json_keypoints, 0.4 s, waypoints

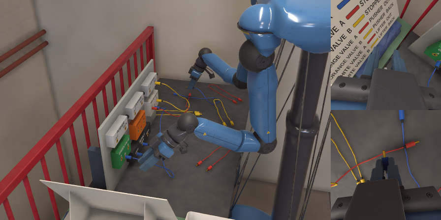R 461 -512 112, 36 -1 -93, -9 -100 -2, 12. L 429 398 273, 65 35 -67, 47 -88 0, 28. Base. Camera 32 1381 1157, 25 -81 -53, -96 -28 -3
{"right": {"points": [418.4, -510.5, 224.4, 462.5, -495.7, 112.7, 459.7, -527.8, 112.0]}, "left": {"points": [350.8, 355.8, 353.9, 440.2, 376.9, 273.0, 417.4, 419.2, 273.2]}, "base": [0.0, 0.0, 0.000]}

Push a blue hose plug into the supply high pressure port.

{"right": {"points": [358.4, -444.2, 269.3, 383.8, -428.2, 152.7, 384.0, -448.2, 151.7]}, "left": {"points": [351.0, 356.1, 353.7, 440.4, 377.2, 272.8, 417.6, 419.5, 272.9]}, "base": [0.1, 0.0, 0.000]}
